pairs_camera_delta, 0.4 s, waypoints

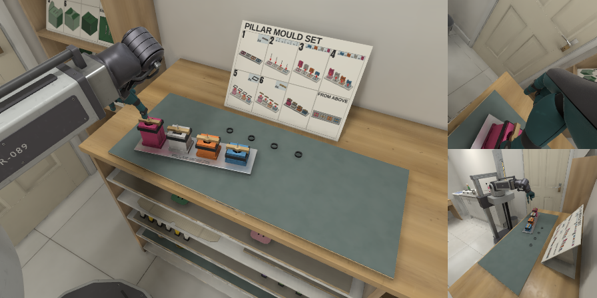R -260 -102 797, 9 60 80, -93 -23 28, 54, tips 15 -3 122, 15 97 121, 7 36 87, -8 31 78, -18 32 70. Base. Camera 710, -3 -67 -74

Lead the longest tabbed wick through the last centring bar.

position x=-4 y=+8 z=-3 rotation rx=-0.1 ry=-0.1 rz=+0.0 grip=+1 thumb thumb_x=+0 thumb_y=-1 thumb_z=+0 middle middle_x=+0 middle_y=+0 middle_z=-1 ring ring_x=+0 ring_y=-1 ring_z=-1 little little_x=+0 little_y=+0 little_z=+0 | base forward=+0 left=+0 turn_left=+0.0
